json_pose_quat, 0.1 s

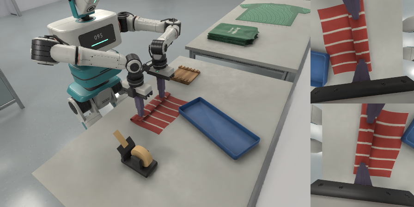R 495 -80 28, 0 0 -100, 99 12 0, 0. L 478 85 28, 0 0 -100, -99 -12 0, 0. Base. Camera 1065 -519 659, -57 53 -63, 73 68 -8
{"right": {"position": [0.495, -0.080, 0.028], "rotation": [0.002, 0.665, 0.747, 0.001], "gripper": 0.000}, "left": {"position": [0.478, 0.085, 0.028], "rotation": [0.001, 0.747, -0.664, -0.002], "gripper": 0.000}, "base": [0.000, 0.000, 0.000]}

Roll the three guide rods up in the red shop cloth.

{"right": {"rotation": [0.001, 0.665, 0.747, 0.000]}, "left": {"rotation": [0.001, 0.747, -0.665, -0.002]}}
